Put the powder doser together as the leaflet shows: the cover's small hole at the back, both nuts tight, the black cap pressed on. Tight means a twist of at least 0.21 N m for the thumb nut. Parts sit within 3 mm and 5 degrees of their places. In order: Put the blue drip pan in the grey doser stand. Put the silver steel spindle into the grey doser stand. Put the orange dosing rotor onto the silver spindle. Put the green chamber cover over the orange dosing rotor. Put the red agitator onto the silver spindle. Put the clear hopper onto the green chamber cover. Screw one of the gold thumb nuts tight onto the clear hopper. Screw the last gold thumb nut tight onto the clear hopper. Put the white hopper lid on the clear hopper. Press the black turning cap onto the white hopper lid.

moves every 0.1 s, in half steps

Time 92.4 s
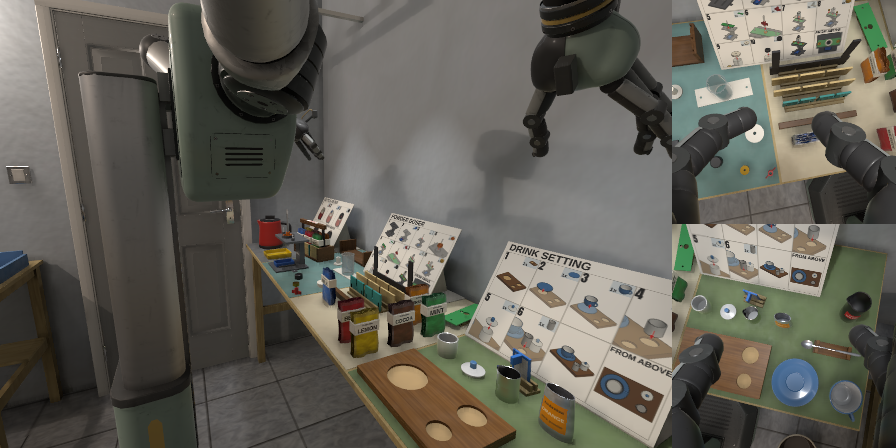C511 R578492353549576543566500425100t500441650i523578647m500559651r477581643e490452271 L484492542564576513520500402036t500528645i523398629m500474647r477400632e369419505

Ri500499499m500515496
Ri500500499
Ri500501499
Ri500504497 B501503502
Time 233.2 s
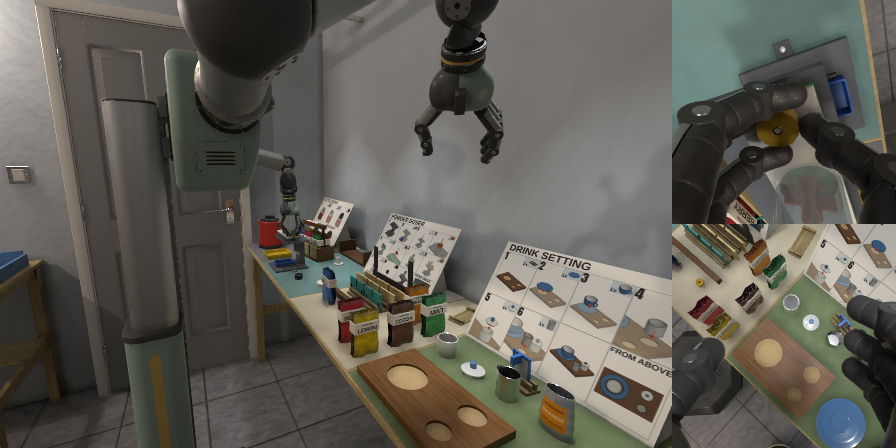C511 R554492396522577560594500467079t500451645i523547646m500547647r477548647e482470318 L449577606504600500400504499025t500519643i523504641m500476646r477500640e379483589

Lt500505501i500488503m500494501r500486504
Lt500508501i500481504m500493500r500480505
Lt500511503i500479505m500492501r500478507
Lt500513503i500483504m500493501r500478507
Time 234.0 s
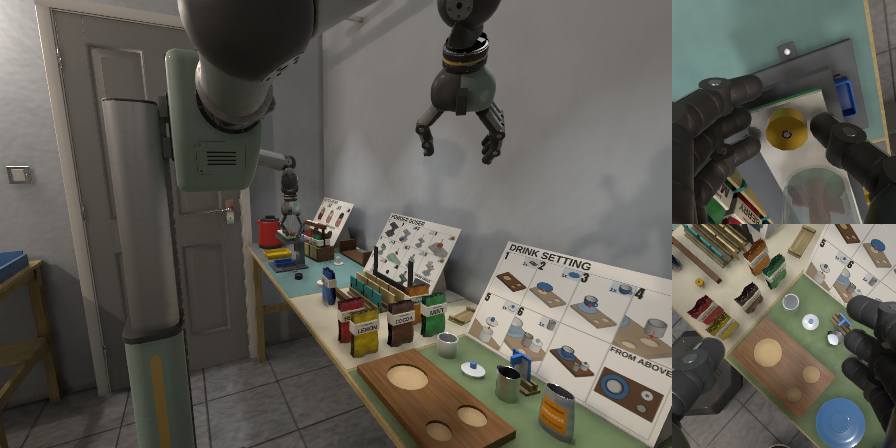C511 R554492396522577560594500467079t500451645i523547646m500547647r477548647e482470317 L450576605504600500400504500038t500527644i523477647m500471647r477477647e380483589

Lm500504500
Lt500510503m500503500
Lm500503500
L494510499500494500500m500503500
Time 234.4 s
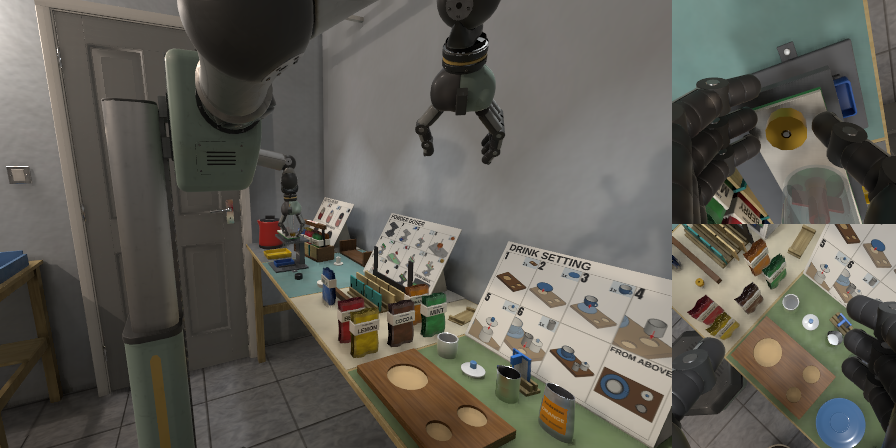C511 R554492396522577560594500467079t500451645i523547646m500547647r477548647e482470317 L450576605504600500400504499035t500528645i523476647m500475647r477477647e380483589

L493510500500464500500m500502500
L492512503499430498500
L494512502499414498500
L495508504500416500500t500498499
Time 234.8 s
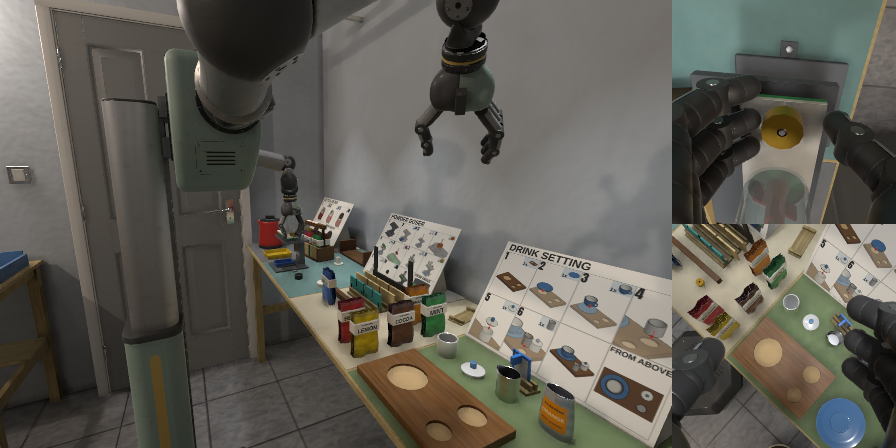C511 R553492396522577560594500467079t500451645i523547646m500547647r477548647e482470317 L450577606504600502413505451041t500536647i523476647m500477646r477477646e379484589

L497508502500446500500t500489497i500503499m500502500r500503500
L497508502498480501500
hold
Lt500492498m500502500
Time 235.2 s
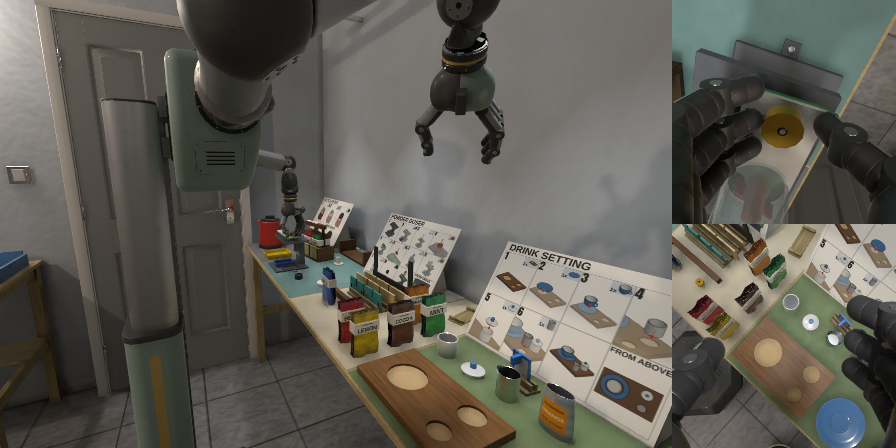C511 R554492396522577560594500467079t500451645i523547646m500547647r477548647e482470318 L450577606504600503422505437033t500529645i523479646m500478646r477478646e380485588

Lt500493499i500502500m500503500r500503500
L494510502t500492499
L492512503497500500500t500491498i500502500r500504499
Lt500491498i500502500m500504499
Lt500490497m500505499r500503499
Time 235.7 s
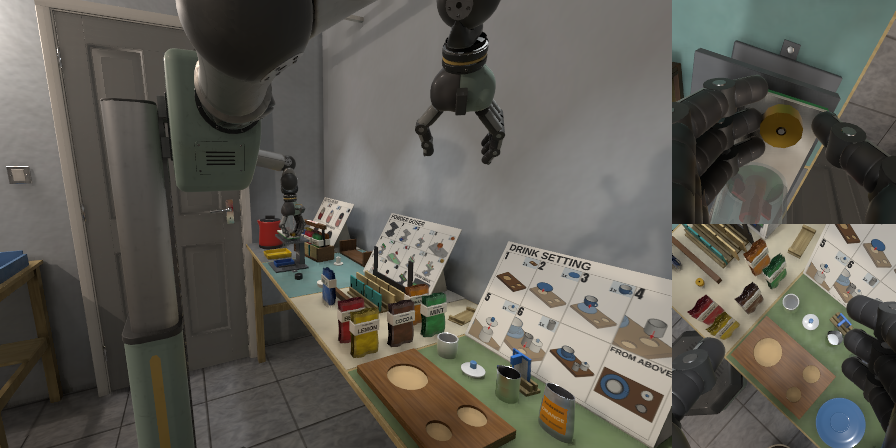C511 R554492395522577561594500467079t500451645i523547646m500547647r477548647e482470317 L450577606504600502422504437032t500528645i523481646m500478646r477481645e380485588

L495512504500500500500
Lt500489497i500502499r500502500
L496510505500500500500
Lt500488497i500502499m500507499r500502500
Lt500487496i500502499
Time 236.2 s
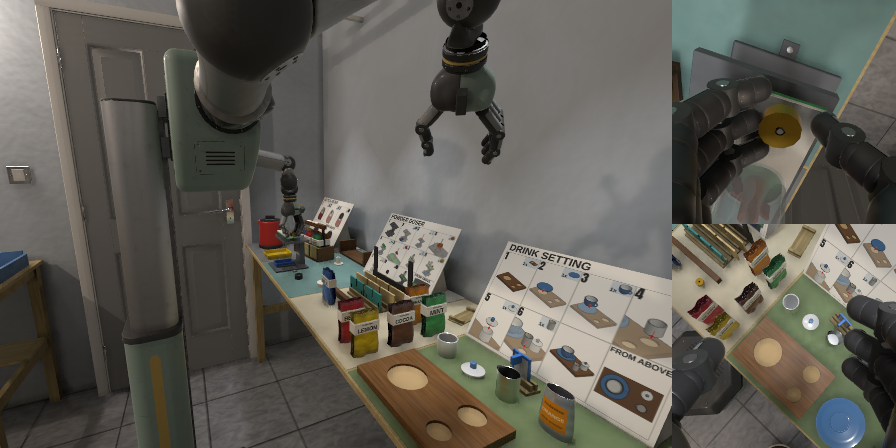C511 R554492395521577561594500467079t500451645i523547646m500547647r477548647e482470318 L450577606504600502423504437031t500527644i523483645m500478646r477484645e380485588

L496510505500500500500
Lt500485495i500502499m500508498r500502499
L496510505500502500500
L496510505500516500500t500484495i500502500m500509498r500502499
L496510505500532500500t500483495
L496510505500538500500
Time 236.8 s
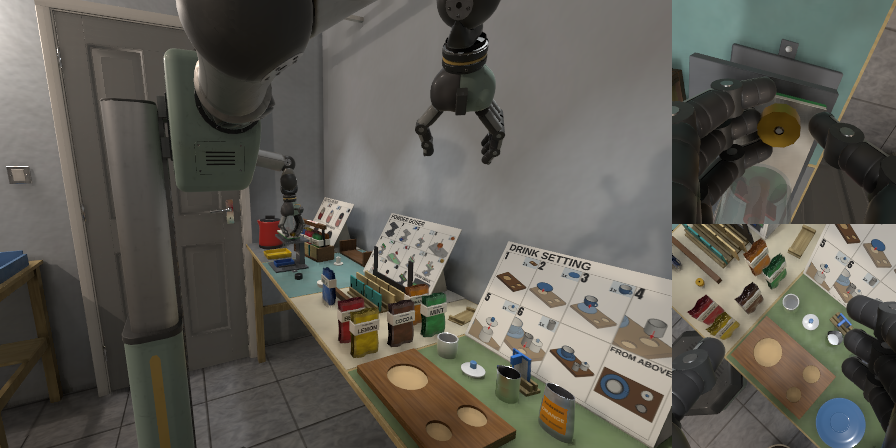C511 R554492396521577561594500467079t500451645i523547646m500547647r477548647e482470318 L449577606504600502416504445030t500525644i523486644m500478645r477486644e379484588

L497510502500538500500t500483494i500502499m500510498r500502499
L497510500500540500500t500481494i500504499m500514498r500504499
L499510498500540500500t500481493i500504499r500504499
L500510500500540500500t500480492m500515497r500504499
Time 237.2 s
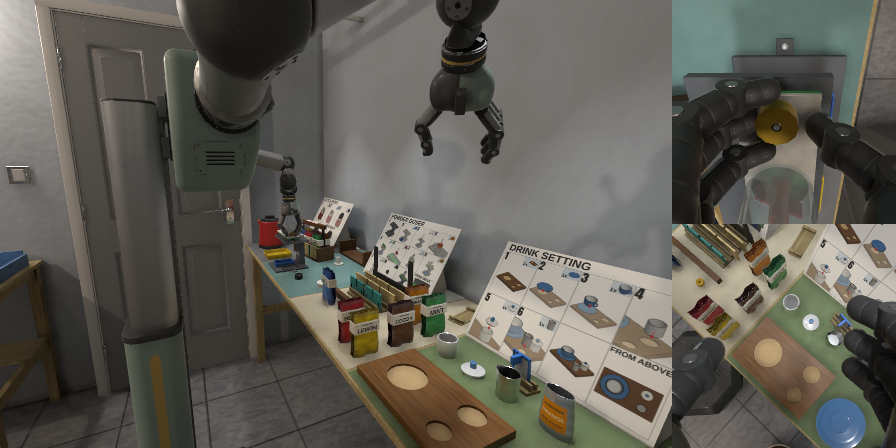C511 R553492396522577560594500467079t500451645i523547646m500547647r477548647e482470318 L449577607504600501405504469029t500523644i523489643m500477645r477489643e379484589

L500510500500540500500t500480492i500503500m500515497
L500510503500540500500t500478492m500517497r500503500
L501510504500538500500t500477491i500503499m500518496
L501510504500526500500t500476490r500502499
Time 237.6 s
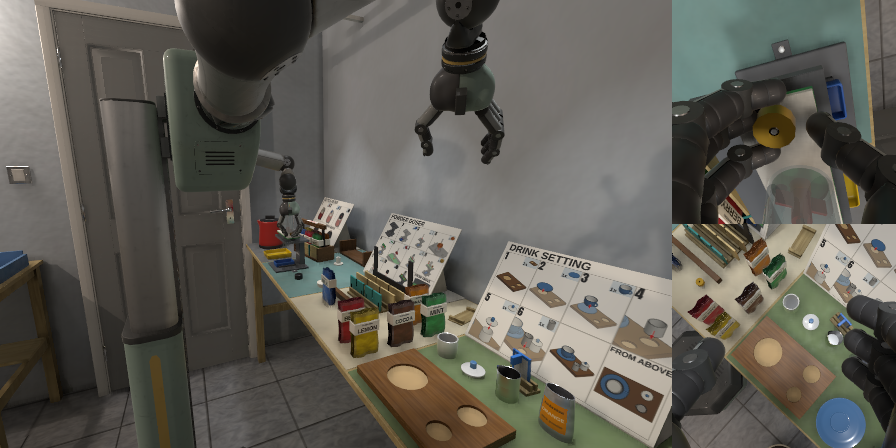C511 R553492395522577561594500467079t500451645i523547646m500547647r477548647e482470318 L448577606504600500400504494031t500524644i523492643m500475646r477492643e379483589

Lt500475489m500519495r500502499
hold
Lt500476489i500503499m500522494r500503499
Lt500486494m500515497
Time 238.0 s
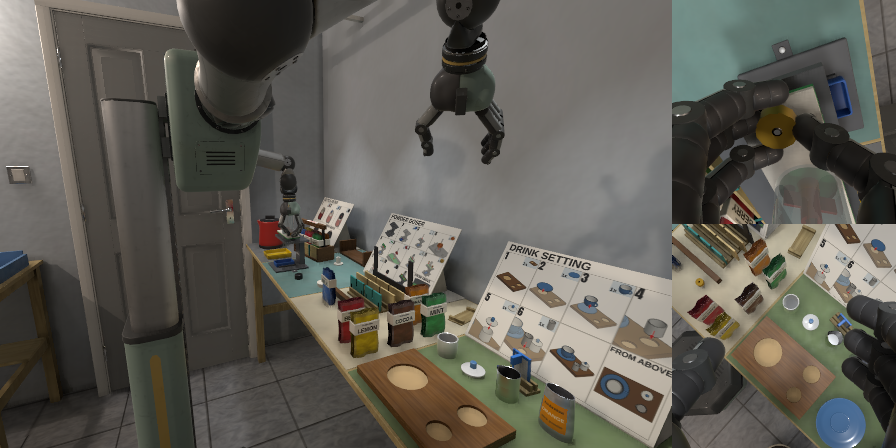C511 R554492396522577560594500467079t500451645i523547646m500547647r477548647e482470318 L449577606504600500400504499016t500513640i523494642m500480645r477494642e379483589

Lt500496499i500501500m500504500r500501500
Lt500502501i500497501m500498501r500497501
Li500496501m500501500
Lt500500499m500499500r500497500
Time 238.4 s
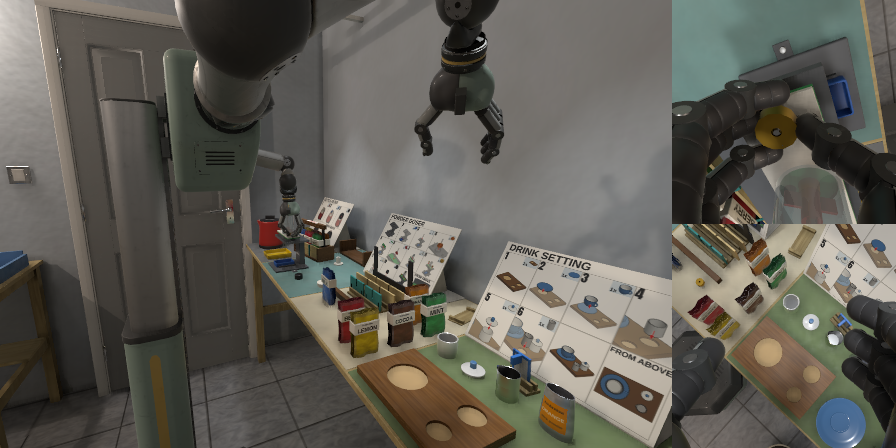C511 R553492396522577560594500467079t500451645i523547646m500547647r477548647e482470318 L449577606504600500400504500020t500516641i523493642m500478645r477493643e379483589

Lt500501500i500497500m500498501r500497500
Lt500502500i500497500m500496501r500496500
Lt500502500m500495501r500496500
Lm500494501
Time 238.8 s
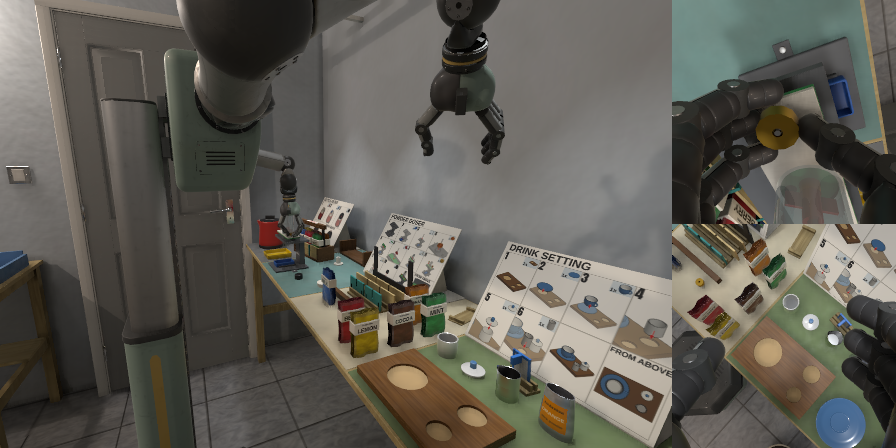C511 R554492396522577560594500467079t500451645i523547646m500547647r477548647e482470318 L449577606504600500400504500022t500517641i523490642m500478645r477490642e379483589

Lm500494502r500499500
Lt500501501
Li500499500m500494503
hold
Lm500493503
L497506502498494501500m500493503
L501508502498464501500
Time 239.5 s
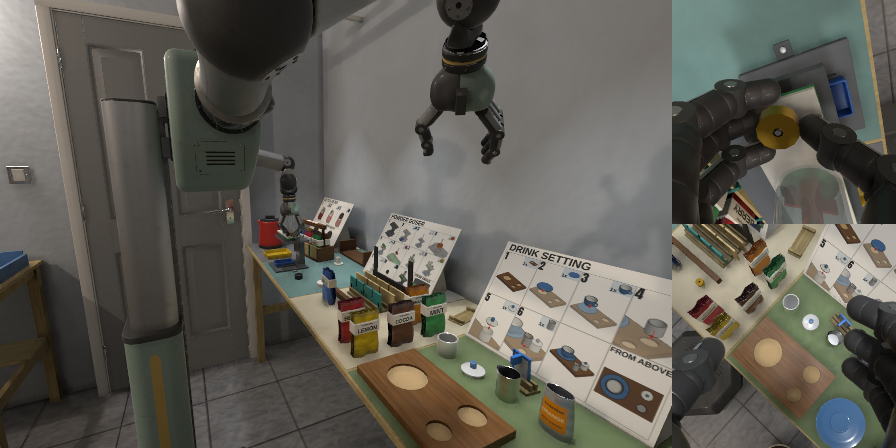C511 R554492396522577560594500467079t500451645i523547646m500547647r477548647e482470318 L449577606504600500400504499024t500518641i523489643m500476645r477488642e379483589

L503508500500430500500m500493503
L503508498500414500500m500493503e506506501
L504508499500416500500t500499500m500493503e507512500
L501510502501446502500t500498500e507512500
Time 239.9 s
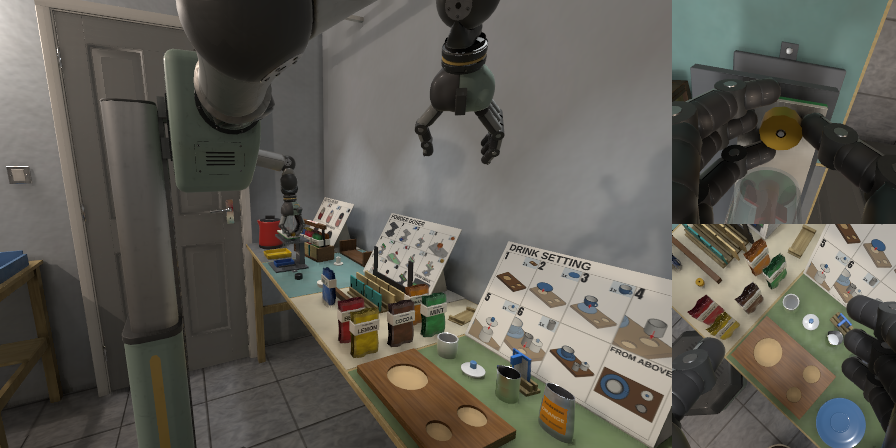C511 R554492396522577560594500467079t500451645i523547646m500547647r477548647e482470318 L450577606504600502417505444028t500520642i523488643m500475646r477488642e380484589

hold
L498510501
L498510504498500501500t500497499
Lt500496499
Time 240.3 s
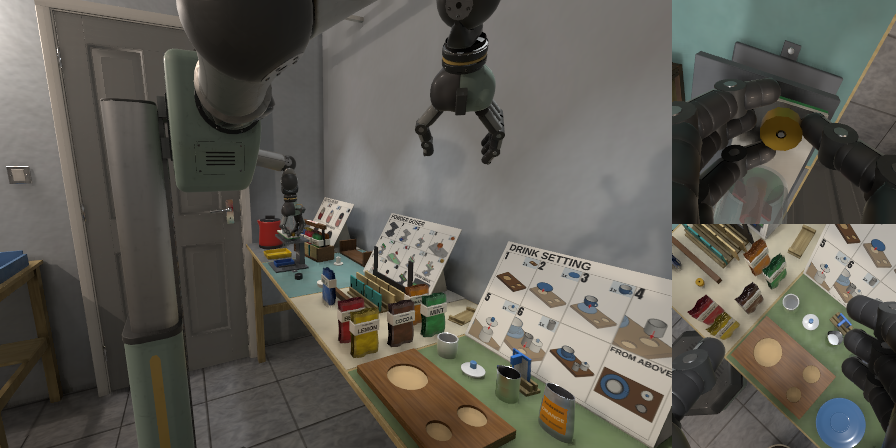C511 R554492396522577561594500467079t500451645i523547646m500547647r477548647e482470318 L450577606504600503422505437028t500520642i523488643m500474646r477488642e380484589

hold
Lt500505503i500493504m500498502r500494504
L500510503t500506503i500497504m500503501r500497504
L501510502m500507501
L500512500498500501500i500503501m500510500r500503501
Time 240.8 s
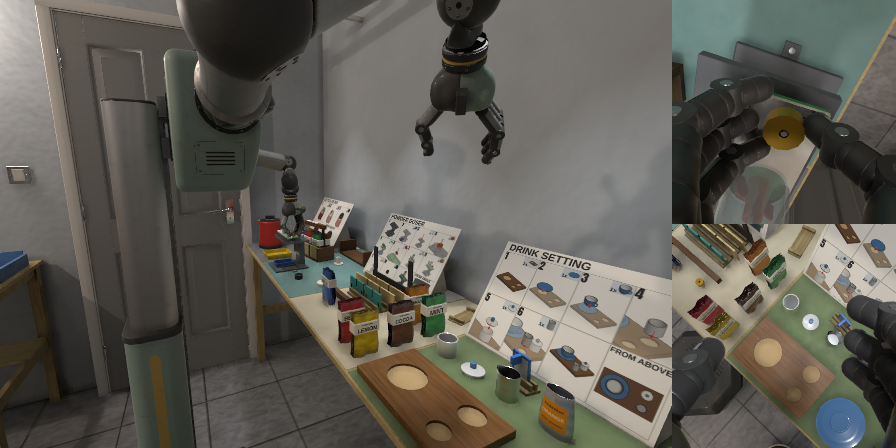C511 R554492396522577560594500467079t500451645i523547646m500547647r477548647e482470318 L451577606504600503422504437028t500522643i523484646m500476647r477485646e381485589

L499512498498498501500t500503502i500499500m500505500r500499500
Lt500491498i500504498m500505498r500504498
Lt500480493i500510496m500509496r500509496
Lt500473488i500514494m500513495r500514494
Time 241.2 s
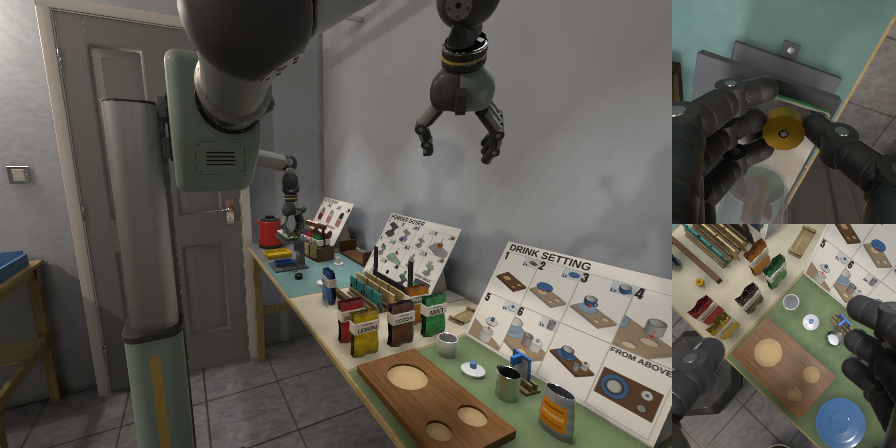C511 R554492396522577560594500467079t500451645i523547646m500547647r477548647e482470318 L450577606503600502423503436022t500520643i523489645m500480646r477489645e381486589

hold
Li500507498m500517495r500509497
Lt500477490
Lt500476489m500516495r500510496
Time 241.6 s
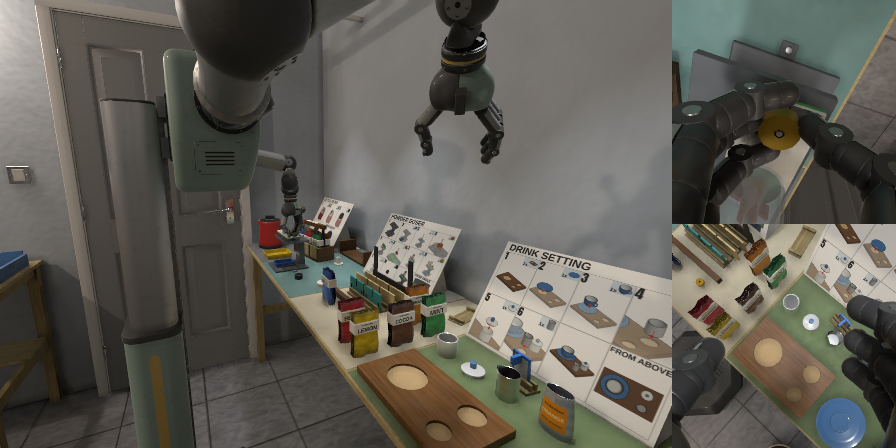C511 R553492396522577561594500467079t500451645i523547646m500547647r477548647e482470318 L450577606503600502423504436022t500518642i523500641m500478646r477492644e381485589

Lm500519495
L504512502500516500500
L504510502500534500500r500507497
L504510502499540498500t500481491i500502500m500516496r500505499
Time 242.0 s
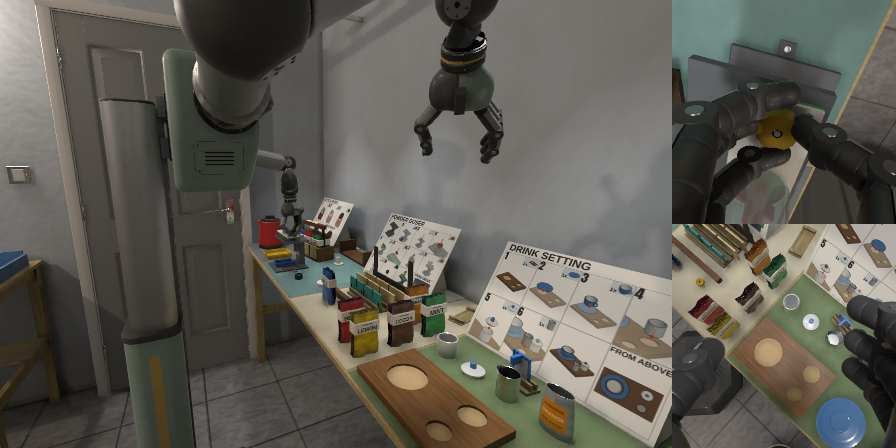C511 R553492395522577561594500467079t500451645i523547646m500547647r477548647e482470318 L450577606503600502417504445015t500513641i523501641m500480645r477499641e380485589

L504510502499538498500t500480491r500502500
L505510504500538500500r500502500
L504510502498538501500t500478489i500501499m500517495
L506510501498538501500m500519495r500502500
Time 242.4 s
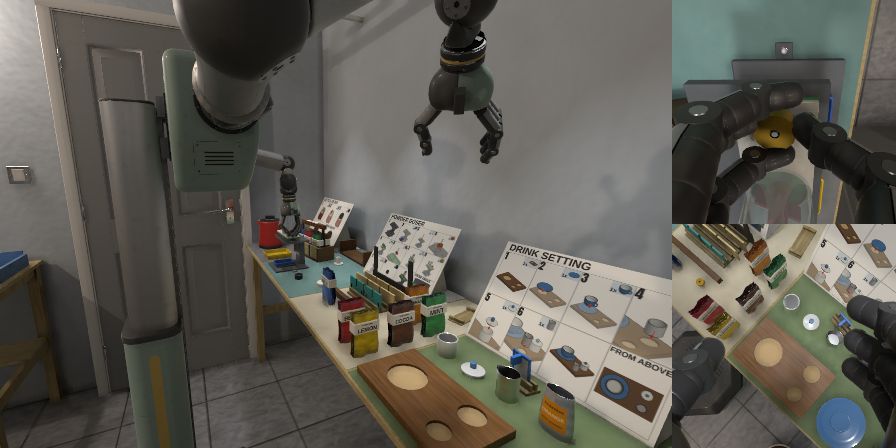C511 R553492396522577561594500467079t500451645i523547646m500547647r477548647e482470318 L449577605504600501405504469016t500512641i523502641m500479646r477503641e380483589

L506512501500538500500t500479490i500502500m500520495r500501500
L504510502500540500500t500481490i500501500m500518495
L504510502500538500500
L505510504500524500500t500481491i500498501m500517496r500496502
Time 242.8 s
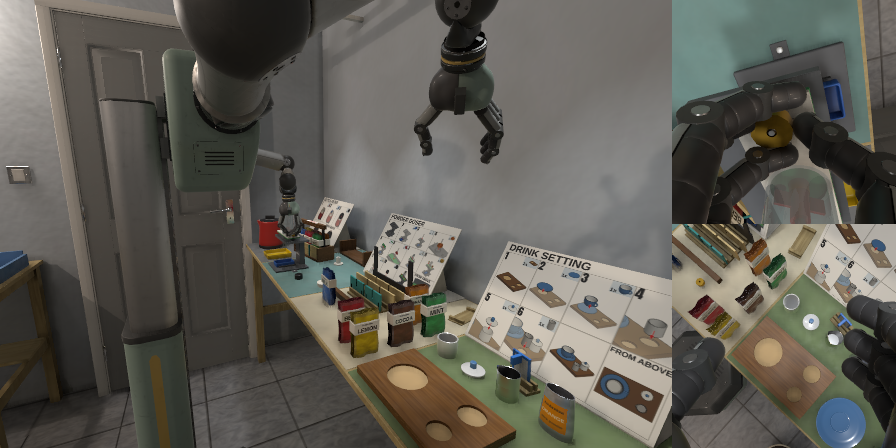C511 R553492396522577561594500467079t500451645i523547646m500547647r477548647e482470318 L448577606504600500400504496020t500515642i523504640m500477646r477505640e379483589

Li500500501r500498502
Li500498501m500521495r500495502
L509512498501500502500t500477489i500499500m500524494
Lt500477489
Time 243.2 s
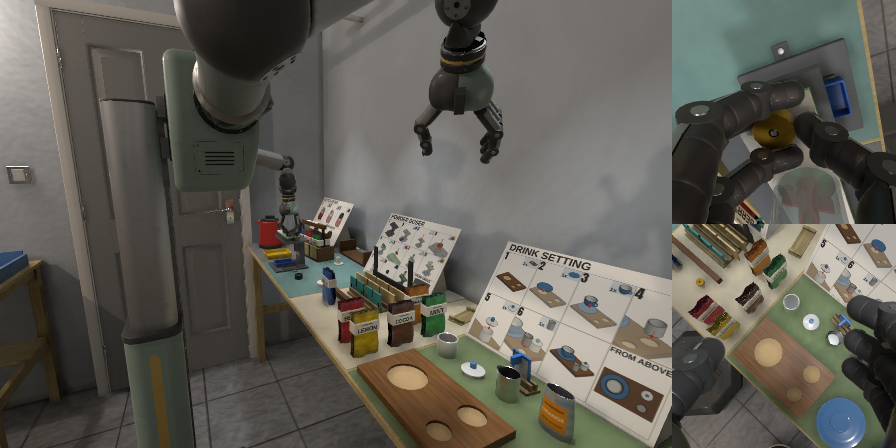C511 R553492396522577561594500467079t500451645i523547646m500547647r477548647e482470318 L448577606504600500400504500023t500515643i523502641m500474647r477508638e379482589

Li500499500m500524494
Lt500478489m500520495r500493504
Lt500486494i500493502m500516496r500487506
Lt500502500i500482504m500505499r500477508
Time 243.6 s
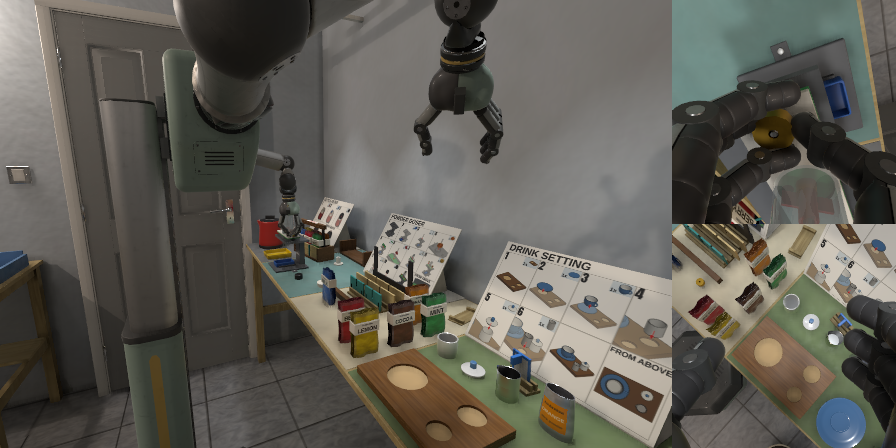C511 R553492396522577560594500467079t500451645i523547646m500547647r477548647e482470318 L448577606504600500400504500016t500512642i523498642m500479646r477506638e379483589

Lt500512502i500479504m500498500r500471508
Lt500515503i500480504m500496501r500469509
Lt500515503i500487502m500496501r500465510
Lt500514503i500493501r500467509
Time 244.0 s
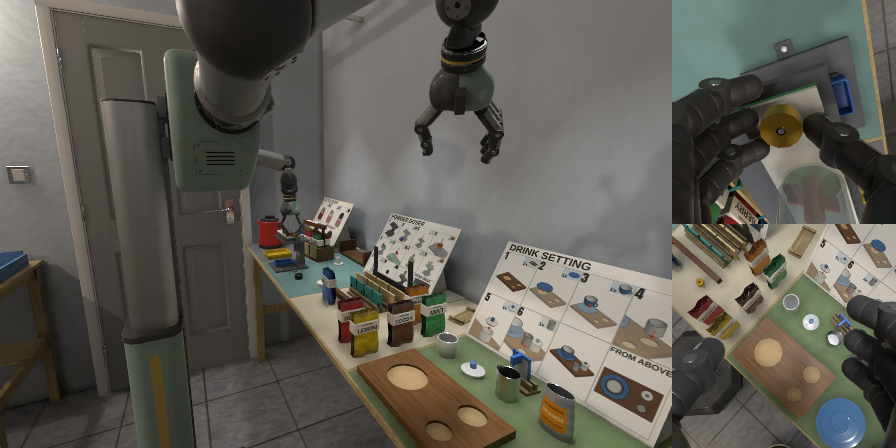C511 R554492396522577560594500467079t500451645i523547646m500547647r477548647e482470318 L450577606504600500400504499029t500523643i523477647m500475647r477478646e380483589

Lt500512502r500487502
Lt500511503r500498500
Lt500510503r500504499
Lt500507502m500499500r500501499
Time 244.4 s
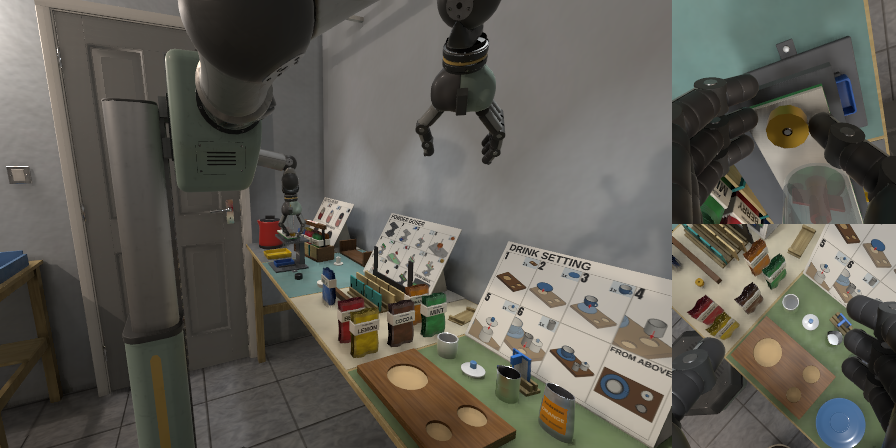C511 R554492396522577560594500467079t500451645i523547646m500547647r477548647e482470317 L450576606503600500400503500033t500525644i523475647m500475647r477473647e381484589

Lt500500501i500502499m500502499r500502499
Lt500495500i500504499m500504499r500503499
Lt500494499i500505499m500505499r500504499
hold
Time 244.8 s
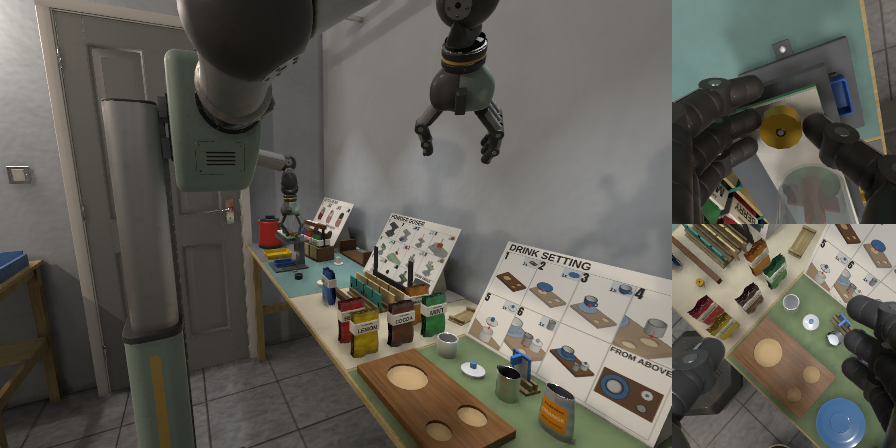C511 R553492396522577560594500467079t500451645i523547646m500547647r477548647e482470318 L449577606503600500400503500026t500521643i523479646m500477646r477476645e380484589

Lt500498500i500501500m500501500r500502500
Lt500501501i500501500m500502500
Lt500509500i500489501m500491500r500490500
Lt500517500i500486502m500489500r500487501
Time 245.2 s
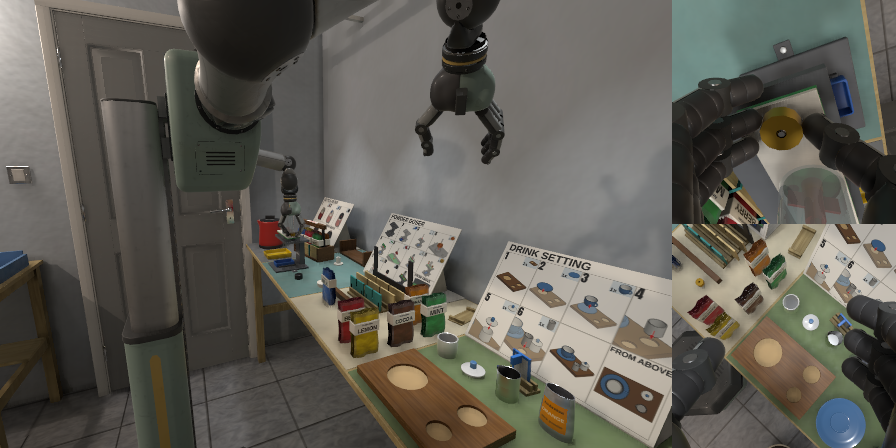C511 R554492396521577560594500467079t500451645i523547646m500547647r477548647e482470318 L450577606503600500400503499028t500522642i523475646m500476645r477474645e380484589

Lt500519500i500486501m500489500r500486501
Lt500522500i500487500m500488500r500484501
Lt500521501m500487500r500488499
Lt500510502m500489501r500494499
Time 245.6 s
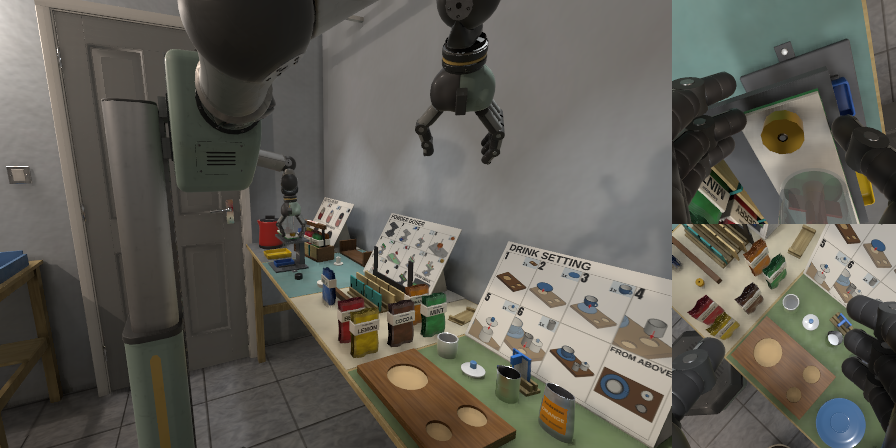C511 R554492396522577560594500467079t500451645i523547646m500547647r477548647e482470317 L450577606504600500400504499058t500543642i523461647m500467643r477457646e380484589

Lt500493501m500493502r500500499
Lt500486501m500500503
Lt500486500m500506503
Lm500507503
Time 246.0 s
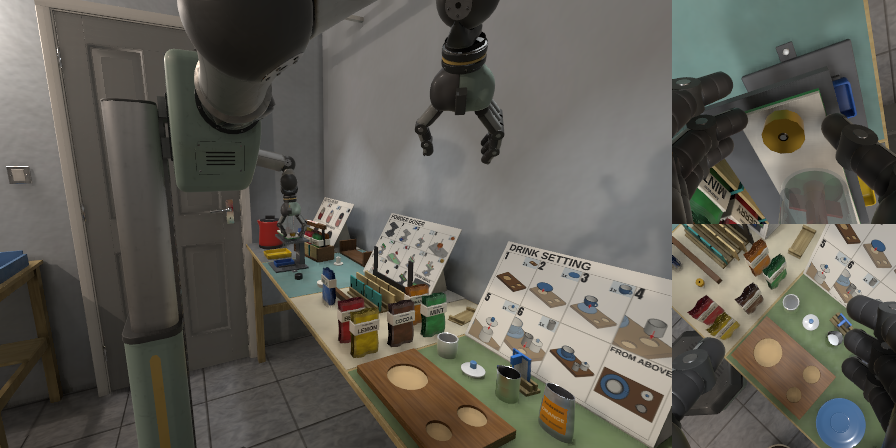C511 R554492396522577560594500467079t500451645i523547646m500547647r477548647e482470318 L450577606505600500400505499046t500533643i523459647m500469645r477458645e380483589

Lt500491499m500507503
Lt500489498m500507502
Lt500486497m500505502
L493510500500496503500t500484496m500505500
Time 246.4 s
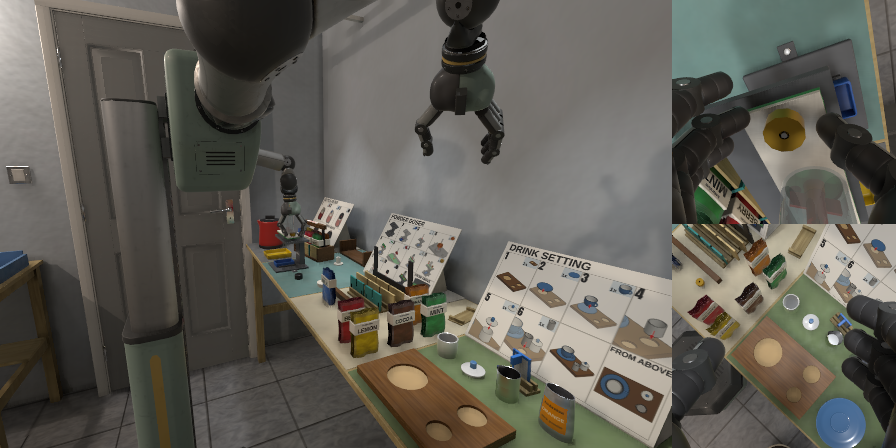C511 R553492396522577560594500467079t500451645i523547646m500547647r477548647e482470318 L450577606505600500400505499043t500530643i523459647m500469647r477458645e380483589

L494512502498476504500t500483495m500505499
L495512504498452504500t500483494m500506497
L496510505500440503500
L498508507500438503500
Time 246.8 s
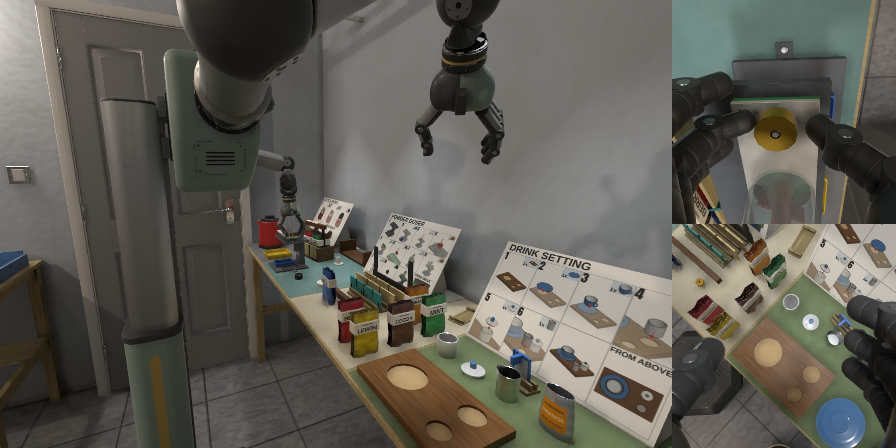C511 R554492396522577560594500467079t500451645i523547646m500547647r477548647e482470318 L449577606504600501407504464031t500523641i523459647m500474643r477458645e379483589

L500506507500438503500t500507501m500495502
L500506507501442502500t500513502m500492503
L498506507500462500500t500518503m500491503
L496506501498486501500t500517502m500490503
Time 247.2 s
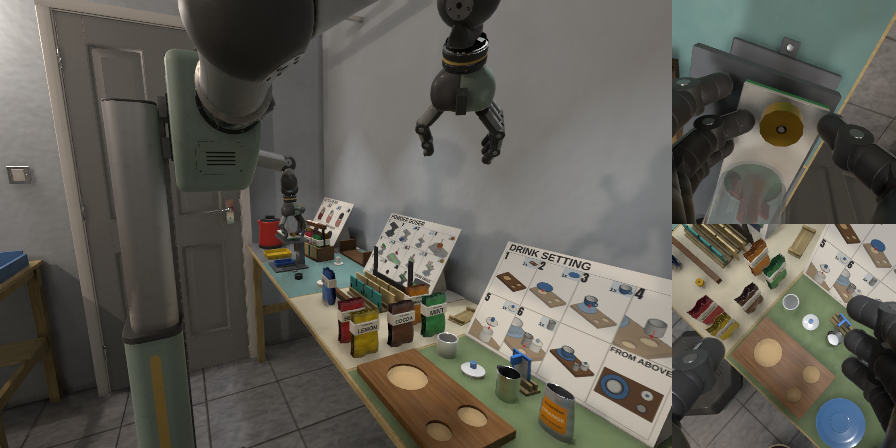C511 R554492396521577560594500467079t500451645i523547646m500547647r477548647e482470318 L449577607503600502424504435044t500534643i523459647m500473644r477458645e380484589

Lm500489503
Lt500498500m500489503
Lt500493501m500497503
L497508502t500485503m500498503
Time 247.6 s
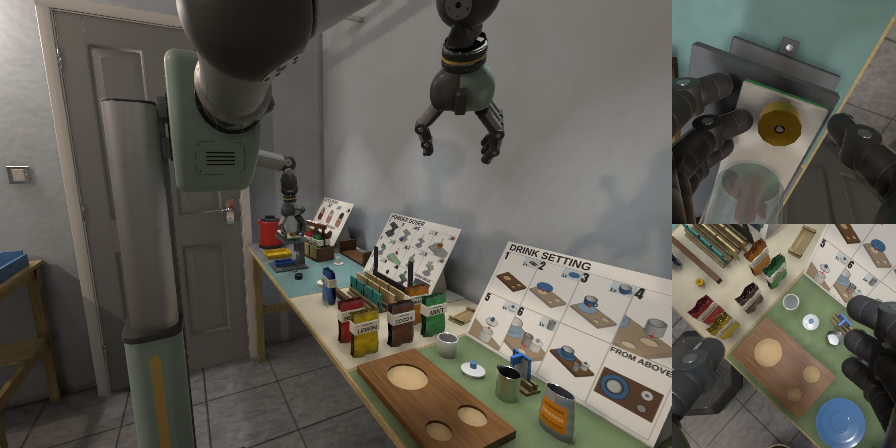C511 R554492396522577560594500467079t500451645i523547646m500547647r477548647e482470318 L449577607503600502425504435046t500537644i523459647m500473645r477458645e380484589

Lt500480500m500507503
Lt500479498m500511500
Lt500474494m500513498
Lt500474492
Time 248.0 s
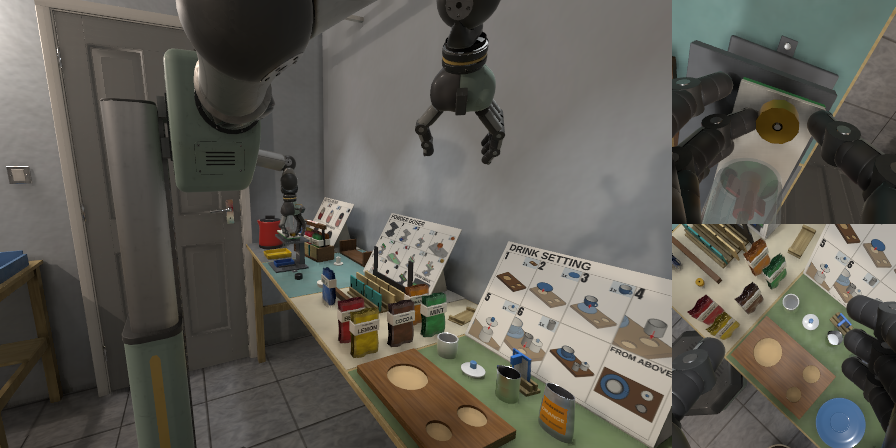C511 R554492395522577561594500467079t500451645i523547646m500547647r477548647e482470318 L449577606502600502425503434031t500524646i523459647m500476646r477458645e380484589

Lt500475491
Lt500475491m500512498
hold
Lt500477491m500514497
Lt500477491m500513498
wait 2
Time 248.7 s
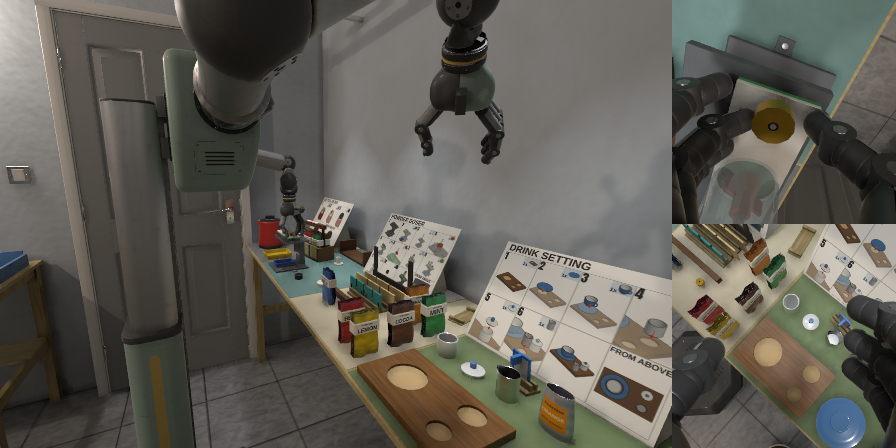C511 R553492395522577561594500467079t500451645i523547646m500547647r477548647e482470318 L448577606502600502424503435031t500522645i523459647m500474646r477458645e380484589

L500510507497500502500
L500510507494500505500e520512503
Le520510503
L502510506498500504500m500512498
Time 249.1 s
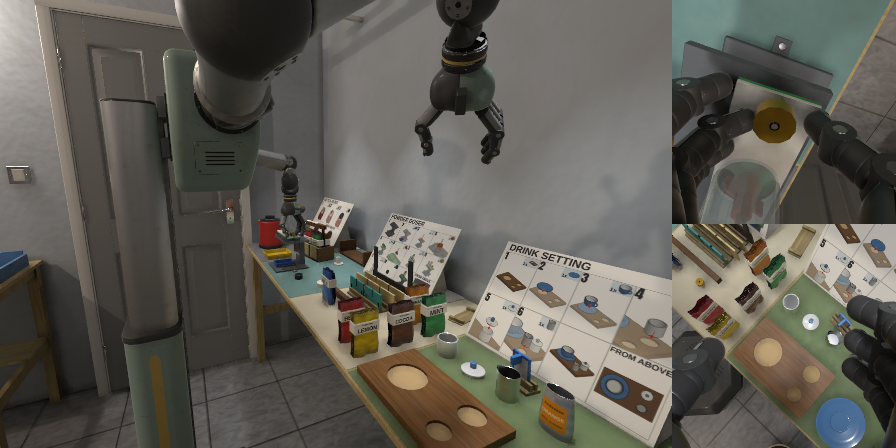C511 R553492395522577561594500467079t500451645i523547646m500547647r477548647e482470318 L448577606500600500424500435030t500523646i523459647m500475645r477459645e382485589

hold
Lr500501501
Lm500511499
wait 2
L499508506
L499506506
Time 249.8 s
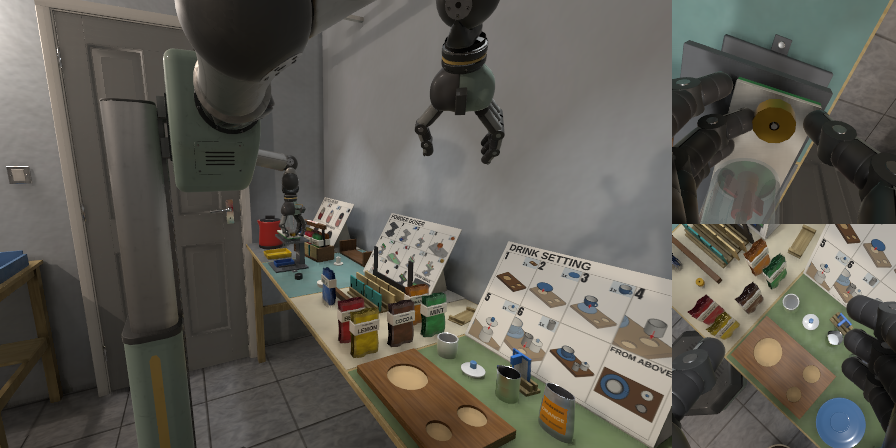C511 R554492395522577561594500467079t500451645i523547646m500547647r477548647e482470318 L448577606500600500424500435030t500522646i523459647m500474646r477458645e382485589

hold
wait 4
Lt500506500m500492500r500501500
Lt500509500m500489500
Lt500511500m500488500
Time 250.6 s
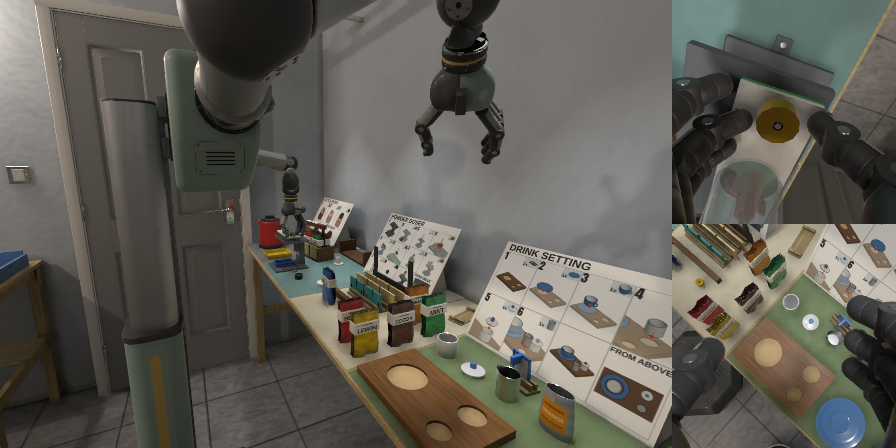C511 R554492396522577560594500467079t500451645i523547646m500547647r477548647e482470318 L449577607500600500424500435039t500526646i523459647m500470645r477461645e382486589

Lt500510499m500486500r500499500
Lt500506499m500489501r500497500
Lt500498500m500493502r500494501
hold
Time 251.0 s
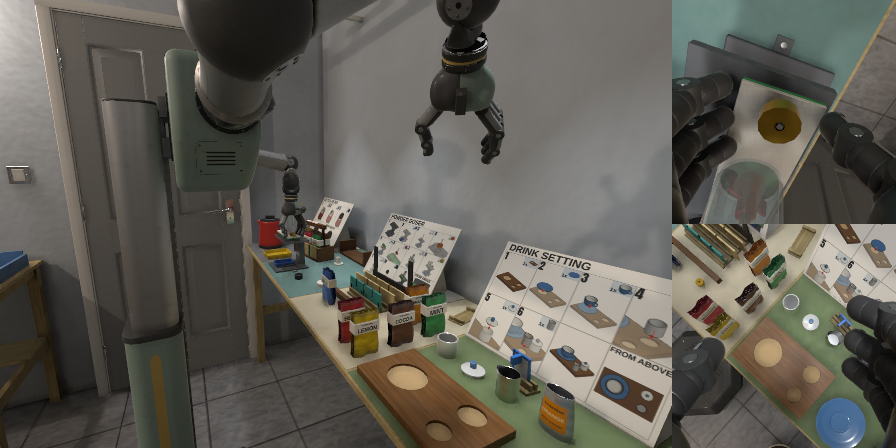C511 R554492396522577560594500467079t500451645i523547646m500547647r477548647e482470318 L449577607499600500425500434055t500532645i523459647m500459646r477461644e382486589

Lt500492501m500510500r500496502
Lr500495502
Lt500496500r500494502
Lt500496500m500511499r500493502
Lt500495499m500516497r500491501
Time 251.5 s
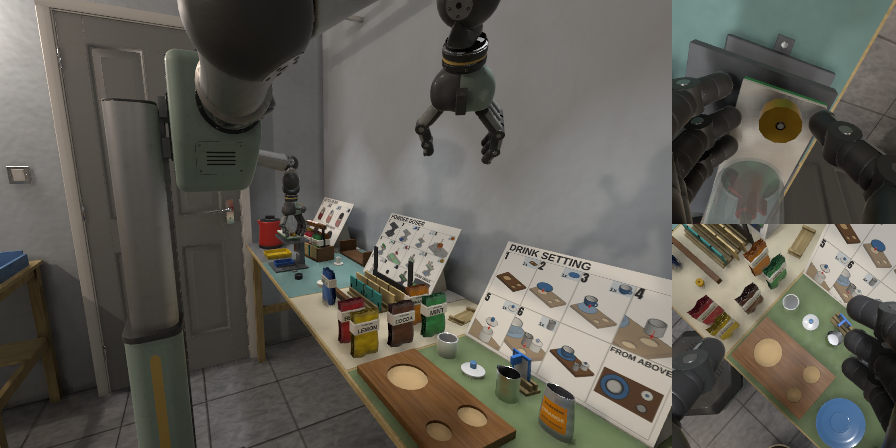C511 R554492396522577560594500467079t500451645i523547646m500547647r477548647e482470318 L449577607499600500425500434044t500526646i523459647m500464647r477461645e382486589

L496504501t500495499m500517497r500489501
L494502499497498500500t500494499r500487501
L496498498r500487500e501494502
L496500498498498501500t500492498r500500499e505490504
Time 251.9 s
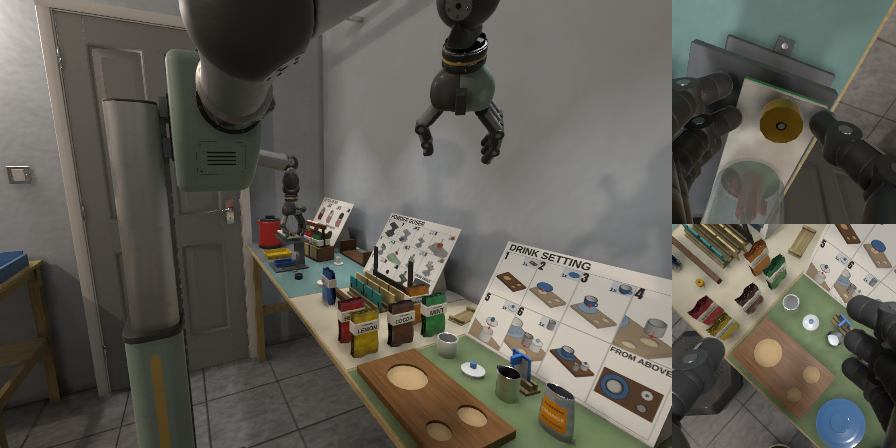C511 R554492396521577560594500467079t500451645i523547646m500547647r477548647e482470317 L449577607500600499425499434044t500527646i523459647m500465647r477449646e382485589

L496502498
L496504498
hold
L496506498
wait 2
L496502498
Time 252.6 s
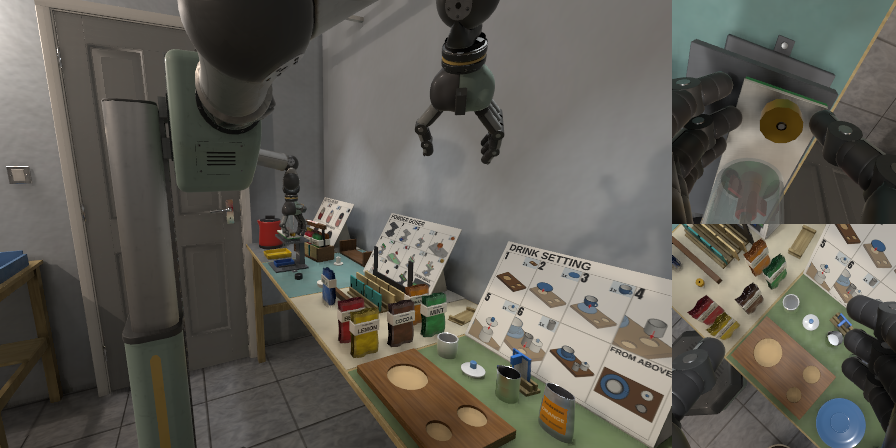C511 R554492396522577560594500467079t500451645i523547646m500547647r477548647e482470317 L449577607500600500425499434044t500526646i523459647m500465647r477453645e383484590

L498500497500498500500
hold
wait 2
L498496497
L498492497
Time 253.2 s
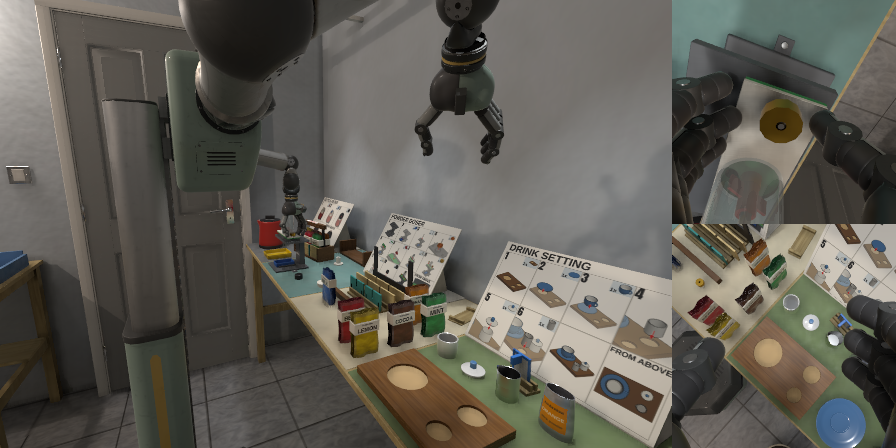C511 R554492396522577560594500467079t500451645i523547646m500547647r477548647e482470317 L449577607499600500425499433044t500526646i523459647m500464647r477453645e383484590

hold
hold
hold
L499488498500506500500
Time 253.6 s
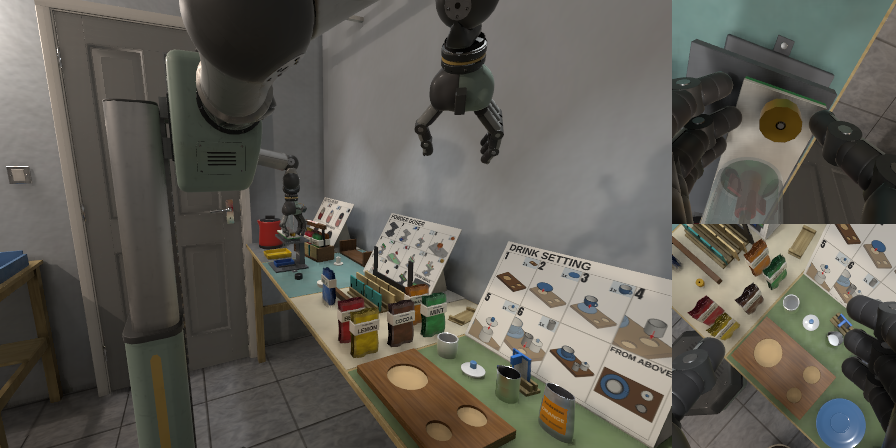C511 R554492396522577560594500467079t500451645i523547646m500547647r477548647e482470317 L449576607500600499425499434039t500524646i523459647m500468646r477453645e383484590

L499486498500512500500
L500492500500510500500t500503501m500496501r500506501
Lt500506501m500488502
L499502498t500506501m500484503
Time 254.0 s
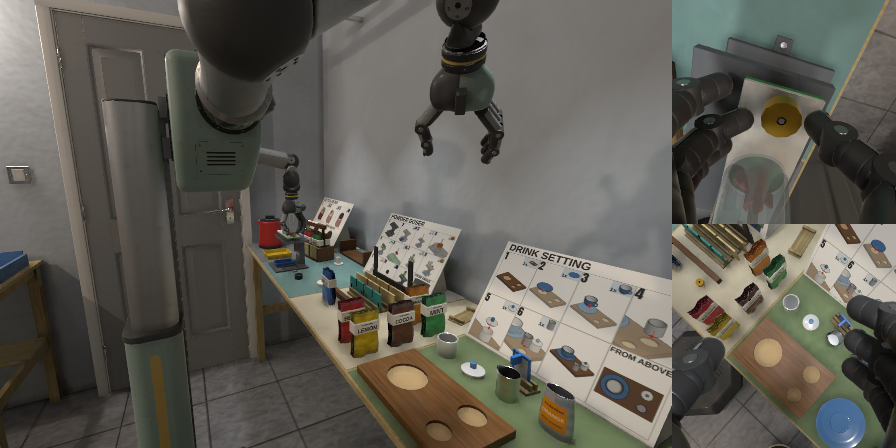C511 R554492396522577560594500467079t500451645i523547646m500547647r477548647e482470317 L449575607499600499421499438036t500524645i523459647m500470646r477458646e383483590

L499504498t500503500m500494501
L497506500t500500499m500501500
L497504500
Lt500499500
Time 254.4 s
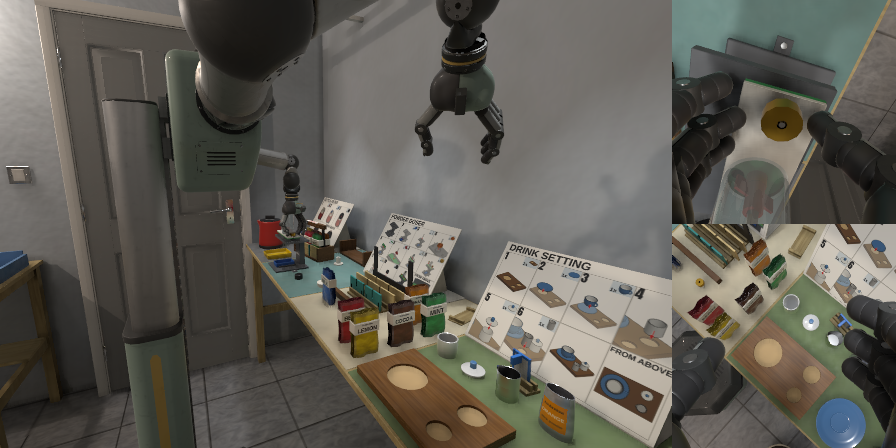C511 R554492396521577560594500467079t500451645i523547646m500547647r477548647e482470317 L450576607499600499422499438040t500525645i523459647m500467647r477459646e383484590

Lm500502500
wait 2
L497500500499496498500
L497502500500494497500
L497500500502496499500
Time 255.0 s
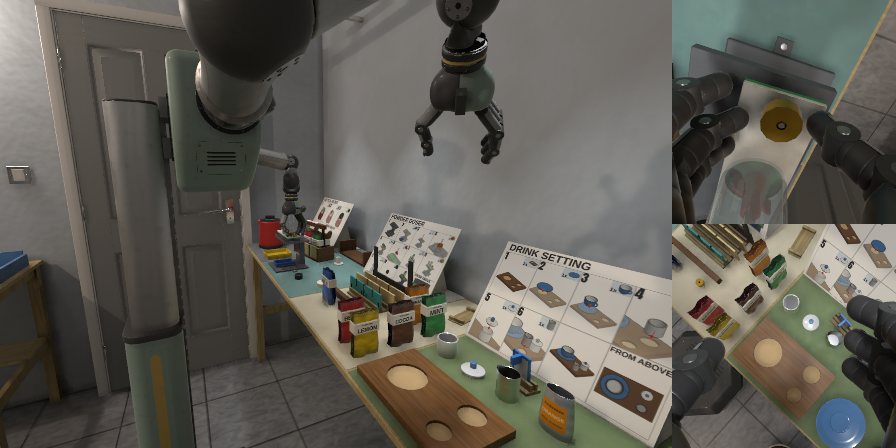C511 R554492396521577560594500467079t500451645i523547646m500547647r477548647e482470317 L449576607500600499423500436038t500524645i523459647m500469647r477459646e382484590

hold
hold
hold
L499500498t500481498m500509502
Lt500479495m500515497
